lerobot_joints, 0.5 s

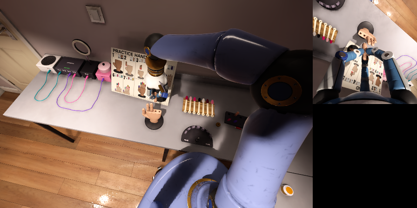R joints -24 27 45 98 -20 64 -39, 299 389 301, -2 1 -100, -40 91 1, 8, tips 0 -11 146, 10 6 146, -12 7 146. Torso joints 596. Base. Head 33 59. Camera -3 188 825, 43 28 -86, 54 -84 0
{"j1.pos": -23.7, "j2.pos": 27.3, "j3.pos": 45.3, "j4.pos": 97.7, "j5.pos": -20.2, "j6.pos": 63.9, "j7.pos": -39.0, "grip.pos": 6, "thumb_x.pos": 0.0, "thumb_y.pos": -10.7, "thumb_z.pos": 145.8, "index_x.pos": 9.7, "index_y.pos": 6.0, "index_z.pos": 145.9, "middle_x.pos": -11.9, "middle_y.pos": 6.9, "middle_z.pos": 146.5, "t1.pos": 596.4, "forward.pos": 0.0, "left.pos": 0.0, "turn_left.pos": 0.0, "pan.pos": 33.0, "tilt.pos": 59.1}

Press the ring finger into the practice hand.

{"j1.pos": -23.5, "j2.pos": 29.9, "j3.pos": 43.8, "j4.pos": 102.5, "j5.pos": -22.1, "j6.pos": 55.9, "j7.pos": -38.6, "grip.pos": 0, "thumb_x.pos": 0.0, "thumb_y.pos": 4.1, "thumb_z.pos": 137.7, "index_x.pos": -11.0, "index_y.pos": -2.4, "index_z.pos": 132.9, "middle_x.pos": 10.2, "middle_y.pos": -5.6, "middle_z.pos": 131.6, "t1.pos": 596.4, "forward.pos": 0.0, "left.pos": -0.1, "turn_left.pos": 0.0, "pan.pos": 33.0, "tilt.pos": 59.1}
